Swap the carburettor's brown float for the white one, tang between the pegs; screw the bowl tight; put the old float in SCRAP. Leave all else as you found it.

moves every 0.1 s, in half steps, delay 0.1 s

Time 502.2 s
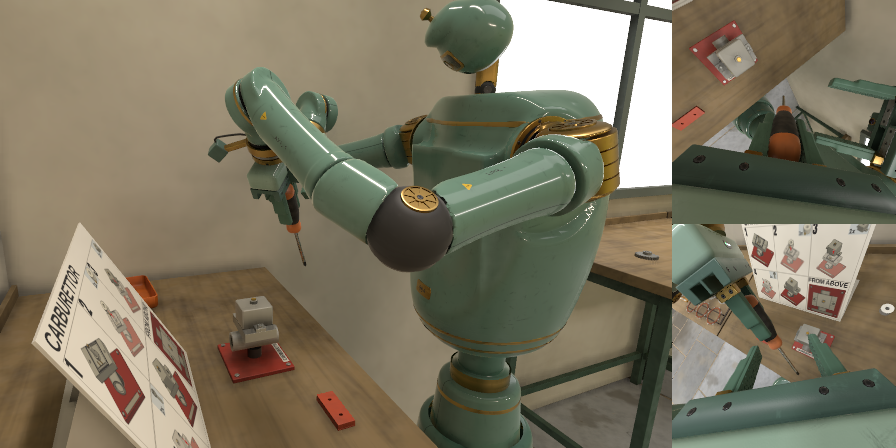C513 R477540454482572433418527551066e484532555 L480542440513585551530448580029e519527368

R456540550514552453500 L457496518471554533500
R456540550514554455504 L451496520467562533500
R454540550515556459500 L449496520465566531500
R454540550515556463500 L451498520465564525500e475448573
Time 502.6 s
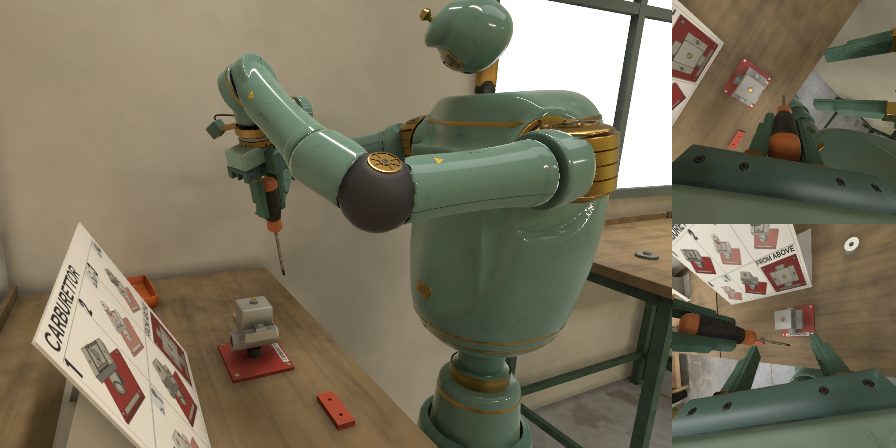C513 R468548463486583446452542577070e485529559 L472542443509595529567472569029e512520380

R456538550517558465500 L461508515469552519500
R456538550517560467504 L470520509476540515500
R456538548519562471500 L482532505486526508500
R456536548519562473500 L492536502494512504500
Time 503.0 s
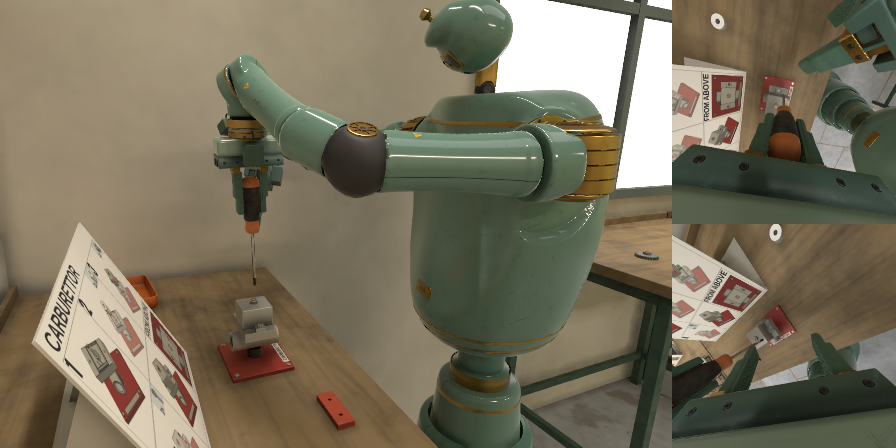C513 R457558476490593464510537592074e485524561 L463545447501600503593498537029e508516395

R456536550519564475500 L498528500
R456538550519564479504 L502518500500500500500
R456538548521564483500 L502508500
R456536548522564485500
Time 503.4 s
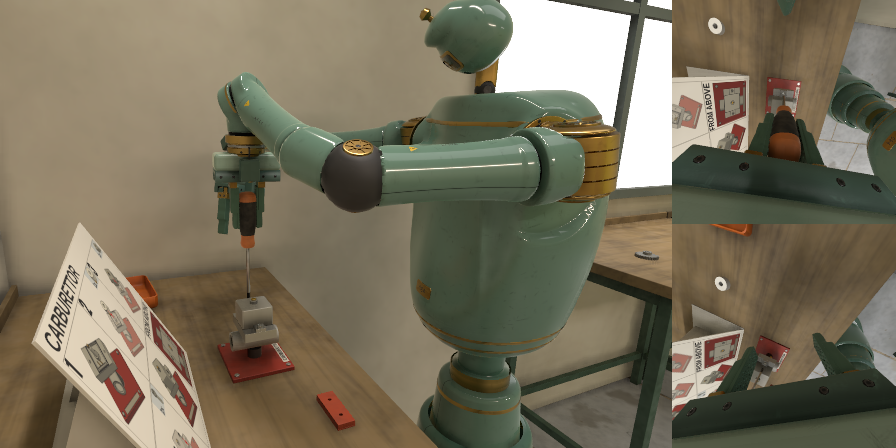C513 R447566485494598480553520582078e484522560 L462551447500600501594500534029e508519395

R459532543520558489500
R467528537518548493500
R479518527512534496500
R489510516508522498505
